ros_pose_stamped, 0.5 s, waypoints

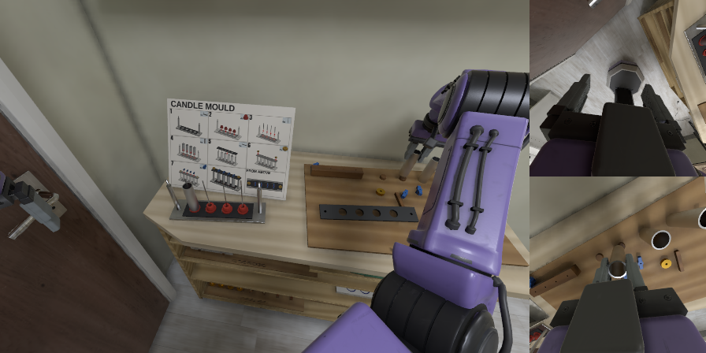R 321 -785 971, 9 -15 -98, -84 -55 0, 29. L 511 184 1106, 0 0 -100, 0 -100 0, 94. Base. Head -34 43. Camera 119 -48 1426, 60 -41 -69, -56 -83 0
right_pose: {position: {x: 0.3208, y: -0.7848, z: 0.9712}, orientation: {x: 0.877, y: -0.473, z: 0.076, w: 0.042}}
right_gripper: {position: 0.0295}
left_pose: {position: {x: 0.5113, y: 0.1842, z: 1.1061}, orientation: {x: -1.000, y: 0.000, z: 0.000, w: 0.001}}
left_gripper: {position: 0.0940}
base: {forward: 0.0000, left: 0.0000, turn_left: 0.000}
head: {pan: -0.595, tilt: 0.757}

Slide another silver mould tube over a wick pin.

right_pose: {position: {x: 0.3975, y: -0.6056, z: 1.0268}, orientation: {x: 0.972, y: -0.218, z: 0.087, w: 0.020}}
right_gripper: {position: 0.0013}
left_pose: {position: {x: 0.5114, y: 0.1856, z: 1.1058}, orientation: {x: -1.000, y: 0.000, z: 0.000, w: 0.000}}
